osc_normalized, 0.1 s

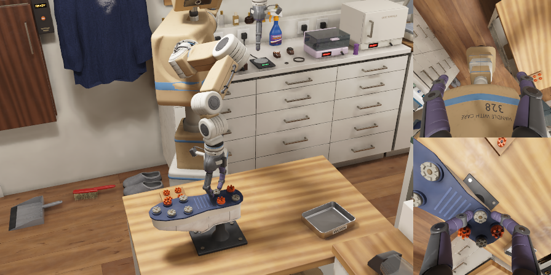R 177 -659 981, -1 1 -100, 40 91 1, 32, tips 0 -25 146, 0 24 147. L 283 -28 1268, 0 0 -100, 0 -100 0, 126, tips 0 75 146, 0 -74 147. Base. Camera 361 -1873 1880, -14 86 -50, 99 14 -4

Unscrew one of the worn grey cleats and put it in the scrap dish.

[0.004, -0.012, 0.001, -0.007, -0.004, 0.000, 0.49, 0.000, 0.000, 0.000, 0.000, 0.000, 0.000, 0.000, 0.000, 0.000, 0.000, 0.000, 0.000, -1.00, 0.000, 0.000, 0.000, 0.000, 0.000, 0.000, 0.000, 0.000, 0.000]
